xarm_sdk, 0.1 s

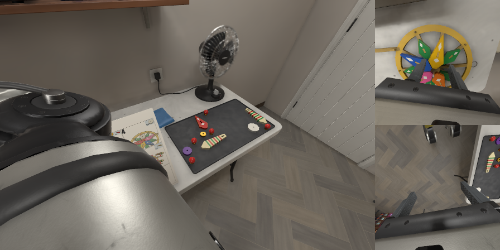R 385 -121 1138, 0 0 -100, 0 100 0, 110. L -93 638 840, 0 0 -100, -86 51 0, 55. Base. Head 49 46. Camera 93 61 1268, 46 52 -72, 75 -66 0
right.set_servo_cartesian([384.5, -120.8, 1138.2, 180.0, 0.0, 180.0])
right.set_gripper_position(850)
left.set_servo_cartesian([-93.4, 637.8, 840.1, 179.9, -0.1, -120.9])
left.set_gripper_position(423)
base.move(0.0, 0.0, 0.0)
head.move(48.7, 45.9)

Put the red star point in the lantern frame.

left.set_servo_cartesian([-79.0, 639.8, 840.6, 179.9, -0.1, -120.4])
left.set_gripper_position(454)
head.move(48.6, 45.9)
